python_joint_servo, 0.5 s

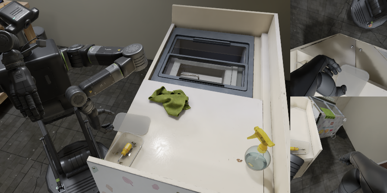R joints 138 19 -87 100 -80 94 -98, 370 3 323, 0 0 -100, 100 0 0, 96, tips 15 -12 123, 21 106 124, 4 106 125, -13 107 122, -28 104 102. L joints 108 42 -102 124 86 -102 6, 348 242 68, -4 84 -55, -34 50 80, 37, tips 15 -21 124, 21 -73 125, 4 -73 125, -13 -74 122, -28 -76 109. Torso joints 319. Camera 1079 104 919, -65 28 -70, 45 89 -5
right.servo_j([2.412, 0.326, -1.517, 1.752, -1.391, 1.649, -1.706])
right.gripper.move(0.096)
right.move_thumb(0.015, -0.012, 0.123)
right.move_index(0.021, 0.106, 0.124)
right.move_middle(0.004, 0.106, 0.125)
right.move_ring(-0.013, 0.107, 0.122)
right.move_little(-0.028, 0.104, 0.102)
left.servo_j([1.878, 0.728, -1.775, 2.167, 1.501, -1.787, 0.097])
left.gripper.move(0.037)
left.move_thumb(0.015, -0.021, 0.124)
left.move_index(0.021, -0.073, 0.125)
left.move_middle(0.004, -0.073, 0.125)
left.move_ring(-0.013, -0.074, 0.122)
left.move_little(-0.028, -0.076, 0.109)
torso.move(0.319)

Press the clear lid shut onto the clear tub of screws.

right.servo_j([2.410, 0.327, -1.517, 1.754, -1.392, 1.647, -1.704])
left.servo_j([1.964, 0.452, -2.039, 2.182, 1.567, -1.743, -0.162])
left.move_thumb(0.015, -0.020, 0.124)
left.move_little(-0.028, -0.077, 0.109)
